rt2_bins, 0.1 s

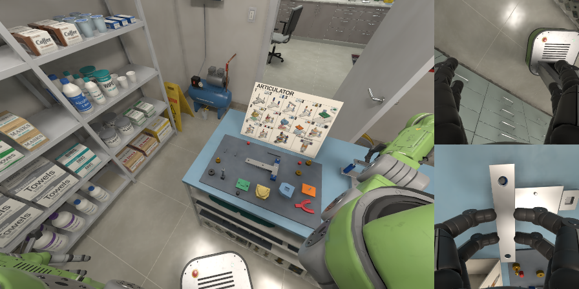R 353 -751 95, -1 0 -100, -80 60 1, 19, tips 18 -19 130, 18 16 130, -18 17 130, -18 -18 130. L 202 461 87, 0 0 -100, 0 -100 0, 126, tips 18 74 147, 18 -74 147, -18 -74 147, -18 74 147. Base. Head -10 50. Camera 107 -17 704, 63 -11 -77, -17 -98 0

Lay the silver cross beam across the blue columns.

0 128 128 128 128 128 128 247 128 128 128 128 128 128 128 128 128 128 128 128 128 128 128 128 128 128 0 128 128 128 128 128 128 128 128 128 128 128 128 128 128 128 128 128
